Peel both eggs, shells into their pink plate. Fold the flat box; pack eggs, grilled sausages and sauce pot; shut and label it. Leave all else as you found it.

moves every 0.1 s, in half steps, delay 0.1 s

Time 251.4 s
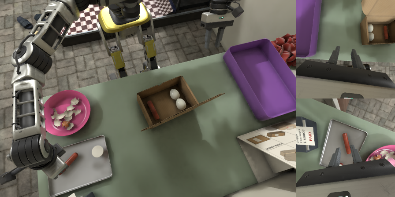C569 R427650244485597482423500563032e413606322 L572630360510585448402500483036e608619436

R500538500500500500504
R497574499
R497580499500502500500e499528503
R500562500e499518503
R499548503
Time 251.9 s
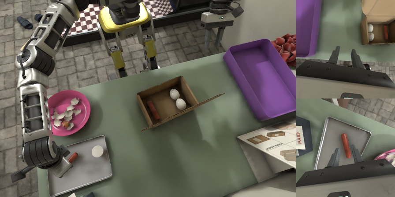C569 R427661244484597482423500564036e413611322 L572630360509585448402500483036e608619436

R498542501
R498524501
R500508500
hold
hold
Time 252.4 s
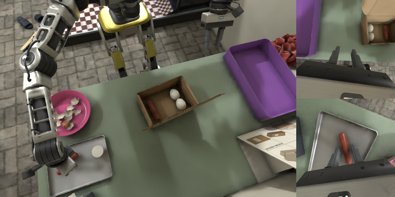C569 R426670244485597481423500564036e413614323 L572630360509585448402500483036e608619436

R500500500500500500483
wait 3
R500498500
hold
R500500500
hold
R500498500
R500492500
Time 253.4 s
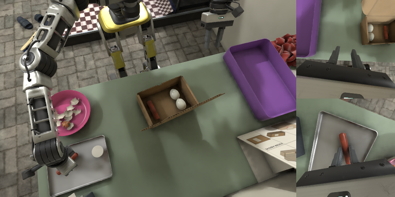C569 R426670244485597481423500564021e413614323 L572630360509585448402500483036e608619436

R500482500
R497466499
R499448498
R500428500
R501422502
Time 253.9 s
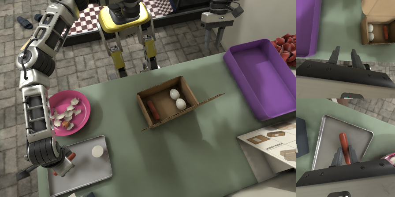C569 R426663244485597481423500564021e412611323 L572630360509585448402500483036e608619436

R500448500
R500482500
hold
hold
R531494528500488500500
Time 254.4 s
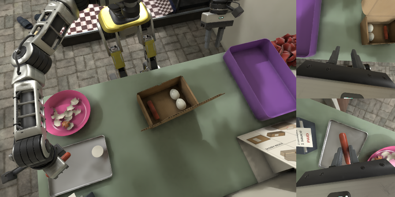C569 R426652244485597481423500564021e412607322 L572630360509585448402500483036e608619436

R563488557500476500500
R575484571500472500500e459504516
R575486571500472500500e474502510
R578486571502472499500e483498507
R578484571502472499500
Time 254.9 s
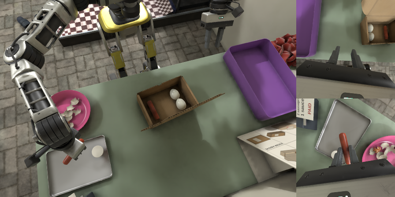C569 R443649259488597478411500546021e403608326 L572630360509585448402500482036e608619436

R578482571502472499500
R578482571500472500500
R579484573501472502500
R579484573503472501500
R578482571502472499500
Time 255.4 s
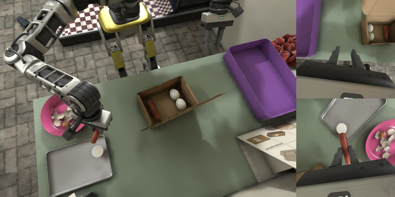C569 R464645277494597476402499522021e406609324 L572630360509585448402500483036e608619436

R579484569502472499500
R583488564500472500500e544494485
R588492557500470500500
R594498547502468499500
R598504538502468499500
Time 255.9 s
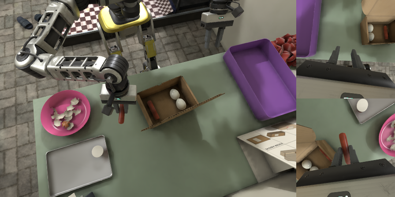C569 R486641294501597475400499495021e420608320 L572630360510585448402500482036e608619436

R601506534500468500500
R602506533500468500500
R602506533500468500500
R595512532499470498500e577496503
R571540525499476498500e549510505
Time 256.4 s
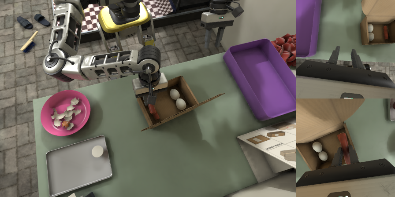C569 R513643303507597477406499466021e441609319 L572630360510585448402500482036e608619436

R544570517501484497500
R520588507502492499500
R505584502
R500570500
R498554501
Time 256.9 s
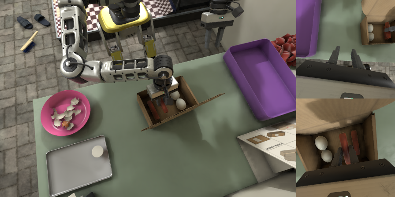C569 R521660306510597478410500457021e444616320 L572630360510585448402500482036e608619436

R498540501
R498530501
R499518498
hold
hold
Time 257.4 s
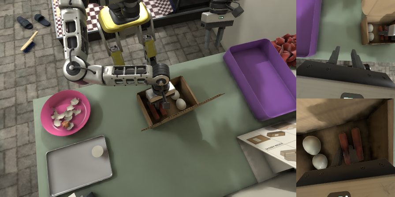C569 R521670306510597478410500457021e444621322 L572630360509585448402500483036e608619436

hold
R500498500500500500508
hold
hold
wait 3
R501478502
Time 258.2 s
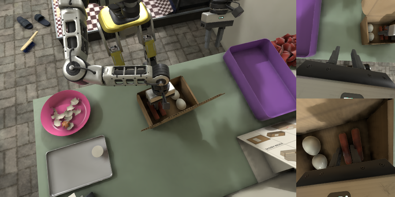C569 R521670306510597478410500457029e443621322 L572630360509585448402500483036e608619436

R501436502e502464492
R501404502
R500396500
R483410493501502502500
R452432483503504501500
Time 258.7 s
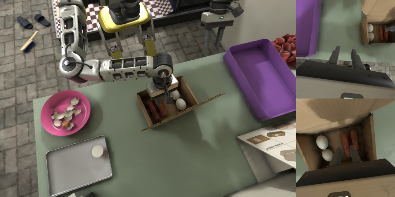C569 R521653306510597478410500457029e445613320 L572630360509585448402500483036e608619436

R424458473505506502500
R408478468505508502500
R402490467506508503500
R399494466508508502500e419496506
R401494465508508502500e419492510
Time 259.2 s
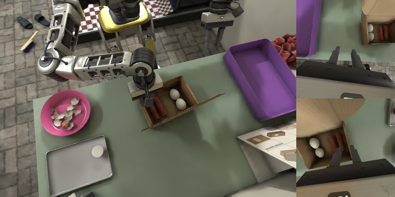C569 R499642299508598482407500463029e424609319 L572630360509585448402500483036e608619436

R404496461506508503500e425492513
R411500450506510503500
R422508433509512504500
R433514423511512503500
R440518419509510504500
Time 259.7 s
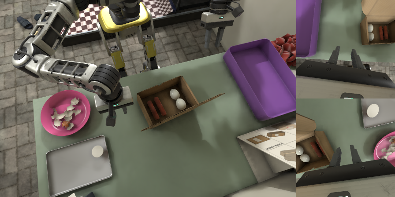C569 R476642285504599489404501471029e411608322 L572630360509585448402500482036e608619436

R442518415509512504500
R446518413509512504500
R447518415508512502500
R448518417506510503500
R457514434505508504500
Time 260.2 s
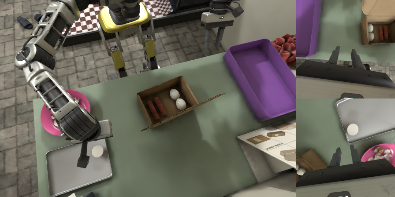C569 R460647263501600498402501482029e419606320 L572630360510585448402500482036e608619436

R479506466
R495502491498502501500
R502500499
hold
R502500499
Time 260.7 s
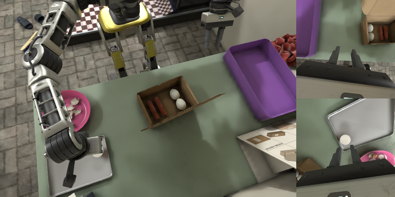C569 R456648257500600500401500485029e422605320 L572630360509585448402500483036e608619436

R502500499500500500534
R500504500
R500510500
R499526498
R500544496
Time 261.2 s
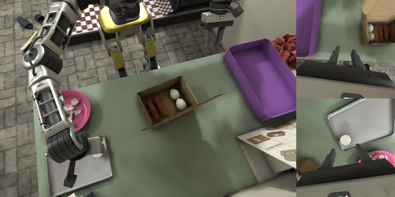C569 R456650257500600500401500485063e422606320 L572630360509585448402500483036e608619436

R500552496
R501550497
R499544498e500512500
R500540500
R499534498
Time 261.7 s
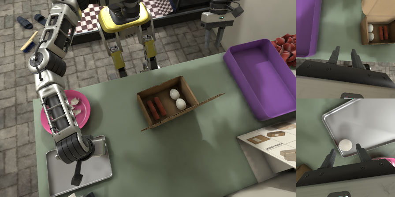C569 R456661256500600500401500484063e423611320 L572630360509585448402500483036e608619436

R500532500
R500520500
hold
hold
R500500500500500500480
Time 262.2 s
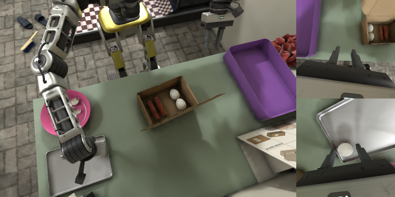C569 R456668256500600500401500485063e423613320 L572630360509585448402500483036e608619436

hold
hold
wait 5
R500498500
R500492500
R500484500
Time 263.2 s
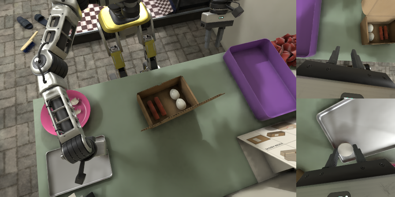C569 R456667256500600500401500485045e423613320 L572630360509585448402500483036e608619436

R500468500
R500452500
R500432500
R500424500
R500446500
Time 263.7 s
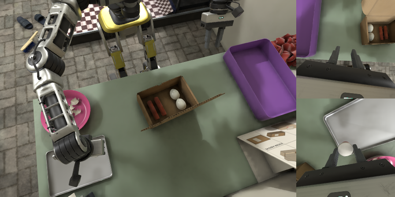C569 R456653256500600500401500485045e423607320 L572630360509585448402500483036e608619436

R500480500
R500498500
hold
R503498505500498500500
R522492531500472500500
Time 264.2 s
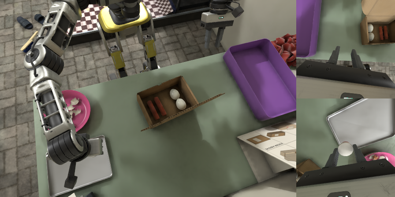C569 R456650256500600500401500484045e423606319 L572630360509585448402500483036e608619436

R542482564500442500500
R555476584501426502500e465498508
R559478586501424502500
R559478586502424499500
R560478588502424499500
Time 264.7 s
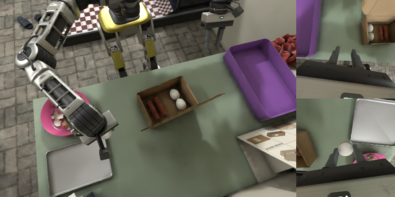C569 R468646274499600499424499435045e416606321 L572630360509585448402500483036e608619436

R561478587503424501500e508492498
R567482584503426501500e518480495
R577488570502436499500e536480492
R589498554502446499500
R596504546502454499500
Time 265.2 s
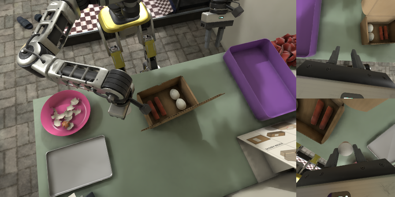C569 R486641294500600500478500402045e420604320 L572630360510585448402500482036e608619436

R596506543500456500500
R596504543500458500500
R598504542500458500500
R597504540500456500500
R595508540500458500500
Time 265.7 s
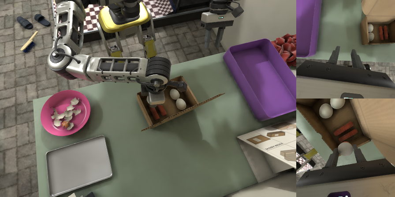C569 R515643306499600500522500403045e446603319 L572630360510585448402500482036e608619436

R583526535499464498500e575498516
R565550528501472497500
R538572516501484497500
R515584506500494500500
R501576497
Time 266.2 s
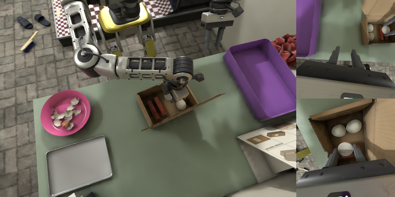C569 R529657312499600500543501410045e459609323 L572630360510585448402500482036e608619436

R499558498
R499544498
R500534500
R500520500
hold
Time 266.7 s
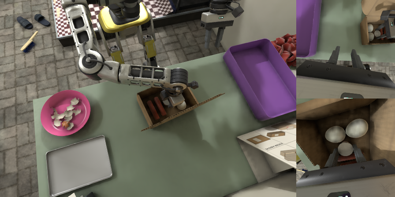C569 R529668312499600500543500410045e458614323 L572630360509585448402500483036e608619436

hold
R500500500
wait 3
R500500500500500500515 L500500500500500500514
hold
hold
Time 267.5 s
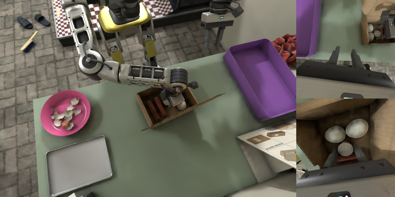C569 R529668312499600500543500410060e458614323 L572630360510585448402500482050e608619436

hold
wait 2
R499496503
R499466503
R500424500
R496400497503506496500
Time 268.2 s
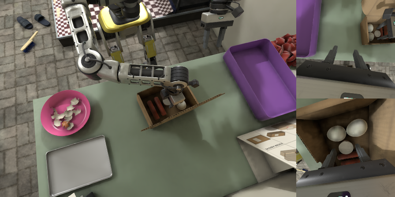C569 R529660312499600500543500410060e458611323 L572630360509585448402500483050e608619436

R490402494505514493500
R475424488513534486500
R462448484520552478500e430496481
R452464478524564473500e408510482
R451466477525568470500
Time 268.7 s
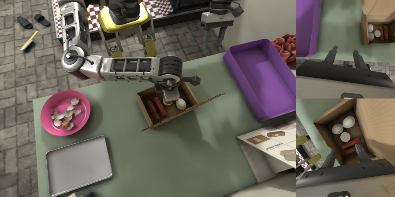C569 R522641309517598510509508401060e444607319 L572630360509585448402500483050e608619436

R453466476527568469500
R452466474528566471500
R452466471529566473500
R454466470529564473500
R461468471537560475500 L503494471496520502500
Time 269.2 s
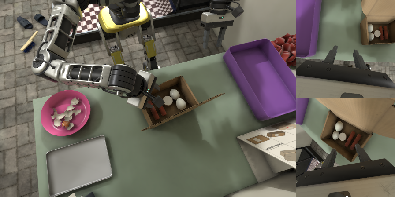C569 R509632302550586512457536417060e420613321 L572630360509585448402500483050e608619436

R469472472548554479500 L506486433490546508500
R472474470555550479500 L509482408487562509500
R472474470556548478500e458508514 L509480404487566509500
R472472470556548478500e459508516 L510478406486566508500
R471472468555548479500 L511478407485566510500
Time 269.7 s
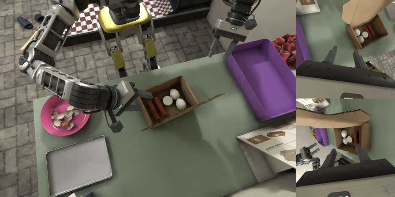C569 R502625295571568519440572464060e410615324 L574626341478580444404494528050e607622430

R471472468555548479500 L512480409485564510500
R472472465552548478500 L511480412486564508500
R474476469547544481500 L510482422488558507500
R478480476541536484500 L508486436489548506500
R480480479535530485500 L508488443489542506500
